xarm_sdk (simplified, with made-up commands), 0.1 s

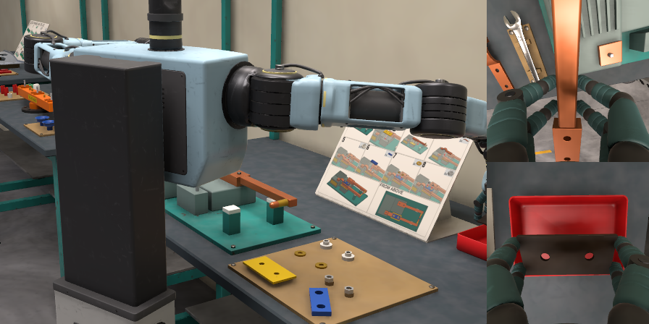R 581 -520 80, 30 -12 -95, -34 -94 2, 111, tips 19 -65 131, 19 63 131, -19 63 131, -19 -64 131. L 469 437 174, 0 0 -100, -59 -81 0, 17, tips 19 16 130, 19 -18 131, -19 -18 131, -19 16 131. Base. Camera -906 -848 611, 79 55 -27, 57 -82 1
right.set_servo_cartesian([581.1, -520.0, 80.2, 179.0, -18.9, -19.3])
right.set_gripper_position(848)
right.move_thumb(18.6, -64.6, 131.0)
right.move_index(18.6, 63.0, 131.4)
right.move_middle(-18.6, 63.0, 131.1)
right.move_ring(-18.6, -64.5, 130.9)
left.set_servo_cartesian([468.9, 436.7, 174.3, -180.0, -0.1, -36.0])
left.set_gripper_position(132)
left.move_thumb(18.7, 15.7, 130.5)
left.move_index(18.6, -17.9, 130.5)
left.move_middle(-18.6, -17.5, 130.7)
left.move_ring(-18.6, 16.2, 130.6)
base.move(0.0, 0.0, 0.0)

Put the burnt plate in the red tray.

right.set_servo_cartesian([580.3, -520.5, 80.6, 179.1, -19.0, -19.3])
right.set_gripper_position(734)
right.move_thumb(18.6, -50.7, 134.9)
right.move_index(18.6, 41.0, 135.5)
right.move_middle(-18.6, 38.3, 135.3)
right.move_ring(-18.6, -39.5, 135.7)
left.set_servo_cartesian([468.2, 436.1, 180.2, -179.8, -0.2, -36.0])
left.set_gripper_position(19)
left.move_thumb(18.6, -6.8, 119.9)
left.move_index(18.6, 13.9, 112.6)
left.move_middle(-18.6, 14.6, 112.7)
left.move_ring(-18.6, -15.6, 112.8)
base.move(0.1, -0.1, 0.0)
